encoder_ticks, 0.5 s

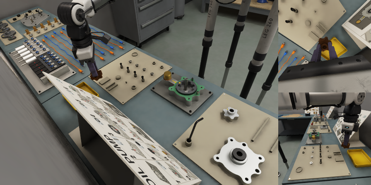R joints 46 98 -91 78 -82 91 -127, 835 -75 106, -1 0 -100, 37 93 0, 24. Torso joints 578. Base. Camera 923 521 527, -28 -65 -71, -85 51 -13
2576,3158,1017,2936,1112,3088,608,24,578,0,0,2048

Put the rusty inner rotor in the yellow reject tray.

2428,3118,989,2645,1078,3075,330,17,578,0,0,2048
